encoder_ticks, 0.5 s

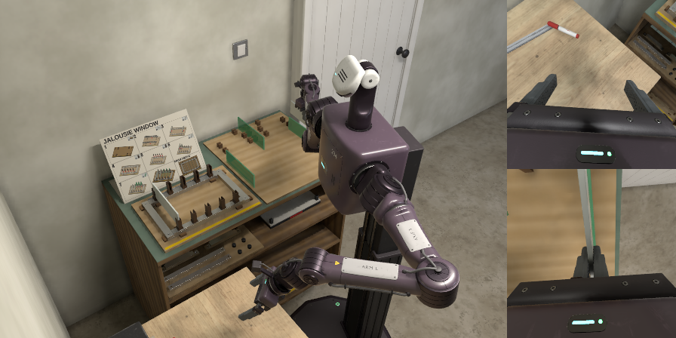R joints -8 30 110 76 -8 -100 -30, -71 -753 159, -2 -11 -99, -93 -35 6, 6. L joints 117 92 -127 127 -42 -9 90, 473 272 266, 56 -32 -77, -50 -87 0, 110. Torso joints 889. Base. Camera 648 1083 1425, -18 -75 -63, -97 25 -2
1957,2391,3298,2908,1952,906,1710,6,3383,3092,598,3497,1570,1950,3070,110,889,0,0,2048

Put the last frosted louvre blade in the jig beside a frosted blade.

2072,2224,3099,3166,1996,985,1834,0,3383,3094,599,3499,1569,1950,3069,110,890,0,0,2048
